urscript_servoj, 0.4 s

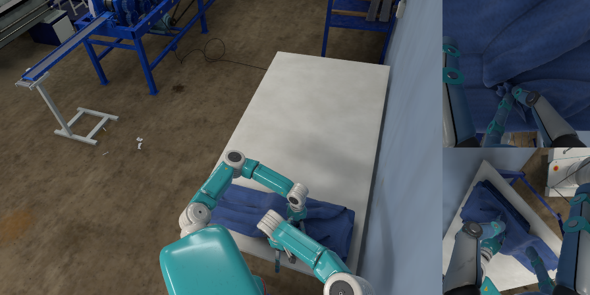R joints 128 21 -82 105 -73 76 158, 298 77 317, 28 4 -96, -64 75 -16, 45, tips 0 -29 123, 93 0 111, 0 29 123, -96 0 109. L joints 66 56 -70 102 -100 80 53, 460 239 88, 2 -3 -100, 99 -11 2, 0, tips 0 0 124, 91 0 112, 0 -11 127, -87 0 116. Torso joints 462. Base. Camera -13 -364 1425, 20 65 -74, 91 -40 -11
servoj([2.2415, 0.3668, -1.4270, 1.8395, -1.2692, 1.3194, 2.7575]) # right
rq_move(164) # right
set_thumb([0.000, -0.029, 0.123]) # right
set_index([0.093, 0.000, 0.111]) # right
set_middle([0.000, 0.029, 0.123]) # right
set_ring([-0.096, 0.000, 0.109]) # right
servoj([1.1517, 0.9795, -1.2257, 1.7824, -1.7399, 1.4017, 0.9170]) # left
rq_move(255) # left
set_thumb([0.000, 0.000, 0.124]) # left
set_index([0.091, 0.000, 0.112]) # left
set_middle([0.000, -0.011, 0.127]) # left
set_ring([-0.087, 0.000, 0.116]) # left
set_torso([0.462])
set_base([0.000, 0.000, 0.0000])

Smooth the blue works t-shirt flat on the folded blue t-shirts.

set_thumb([0.000, -0.030, 0.123]) # right
set_index([0.096, 0.000, 0.108]) # right
set_middle([0.000, 0.030, 0.122]) # right
servoj([1.1598, 0.9951, -1.2178, 1.8047, -1.7264, 1.4138, 0.9163]) # left
set_thumb([0.000, -0.013, 0.116]) # left
set_index([0.083, 0.000, 0.119]) # left
set_middle([0.000, 0.014, 0.111]) # left
set_ring([-0.085, 0.000, 0.117]) # left
